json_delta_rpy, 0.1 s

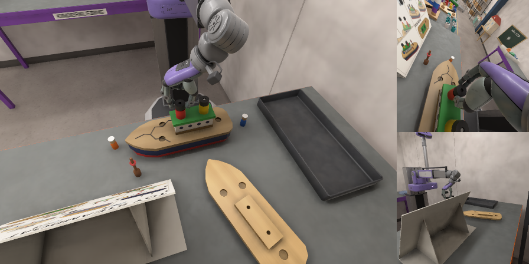R 679 -56 170, 1 0 -100, -31 -95 -1, 30, tips 15 25 122, 23 70 123, 7 69 123, -9 31 79, -18 32 70. Base. Camera 1102 -79 574, -61 11 -79, 17 99 1

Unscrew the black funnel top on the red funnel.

{"arm": {"position": {"x": 0.2, "y": 0.4, "z": 0.4}, "rotation": {"roll": 0.0, "pitch": 0.1, "yaw": -6.0}, "grip": 0.29, "thumb": {"thumb_x": -0.1, "thumb_y": -1.7, "thumb_z": 0.0}, "index": {"index_x": -0.3, "index_y": -1.5, "index_z": 0.0}, "middle": {"middle_x": 0.0, "middle_y": -1.6, "middle_z": 0.0}}}
